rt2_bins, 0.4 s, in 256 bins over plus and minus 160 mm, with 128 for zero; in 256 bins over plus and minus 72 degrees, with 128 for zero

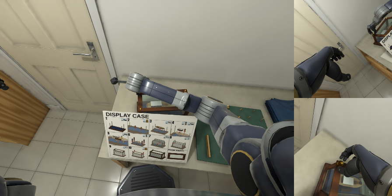R 548 -30 983, 0 0 -100, 96 -28 0, 26, tips 15 27 124, 24 67 125, 6 67 125, -10 40 65, -22 39 59. L 378 412 1259, 18 -11 -98, -85 49 -21, 66, tips 15 -6 125, 21 -87 125, 4 -87 125, -12 -88 122, -27 -89 109. Base. Head -9 56. Camera 104 -9 1577, 54 -8 -83, -15 -99 0

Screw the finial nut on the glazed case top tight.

0 128 128 128 128 128 147 188 128 128 128 128 128 128 128 128 128 128 128 128 128 128 128 128 128 128 128 128 128 80 128 128 128 128 128 128 128 128 128 128 128 128 128 128 128 128 128 128 128 128
